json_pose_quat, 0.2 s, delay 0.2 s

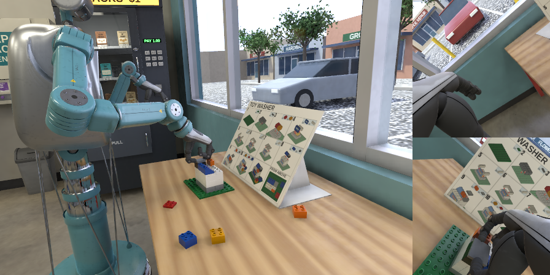R 388 -383 86, -1 10 -99, 99 -13 -2, 15, tips 17 25 107, 24 66 108, 6 45 63. L 395 105 243, 0 0 -100, -100 0 0, 96, tips 15 12 123, 21 -106 124, 4 -106 125. Base. Camera 24 -1159 385, 44 87 -24, 88 -47 -7
{"right": {"position": [0.388, -0.383, 0.086], "rotation": [0.040, -0.751, -0.658, -0.031], "gripper": 0.015, "thumb": [0.017, 0.025, 0.107], "index": [0.024, 0.066, 0.108], "middle": [0.006, 0.045, 0.063]}, "left": {"position": [0.395, 0.105, 0.243], "rotation": [0.000, -0.707, 0.707, -0.001], "gripper": 0.096, "thumb": [0.015, 0.012, 0.123], "index": [0.021, -0.106, 0.124], "middle": [0.004, -0.106, 0.125]}, "base": [0.000, 0.000, 0.000]}

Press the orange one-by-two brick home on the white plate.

{"right": {"position": [0.385, -0.385, 0.081], "rotation": [0.047, -0.751, -0.658, -0.022], "gripper": 0.011, "thumb": [0.016, 0.025, 0.107], "index": [0.025, 0.066, 0.108], "middle": [0.006, 0.045, 0.062]}, "left": {"position": [0.396, 0.104, 0.243], "rotation": [0.000, -0.707, 0.707, 0.000]}}
